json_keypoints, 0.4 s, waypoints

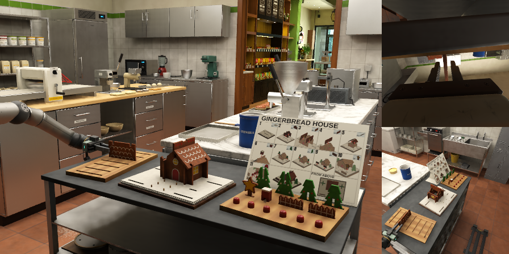R 730 -82 56, 9 -99 -9, 100 9 0, 26. Base. Camera -553 -1304 525, 84 50 -20, 51 -86 1
{"arm": {"points": [719.1, 36.9, 66.8, 706.6, -84.2, 56.4, 752.5, -80.2, 56.3]}, "base": [0.0, 0.0, 0.000]}

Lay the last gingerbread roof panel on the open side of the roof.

{"arm": {"points": [719.9, 34.3, 66.8, 707.6, -86.8, 56.3, 753.5, -82.7, 56.3]}, "base": [0.0, 0.1, 0.000]}
